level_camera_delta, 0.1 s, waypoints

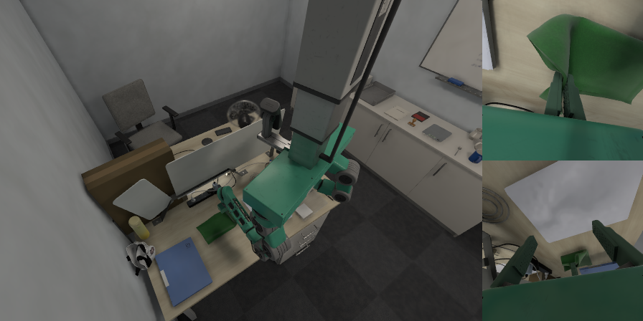R 168 1329 891, -27 95 -14, 45 0 -89, 104. L -97 1410 768, 2 100 2, -80 3 -60, 6. Base. Camera 2219, -1 75 66, 100 1 0

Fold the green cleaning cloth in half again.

R499500499500500500500 L464482474506499491498 B500500500
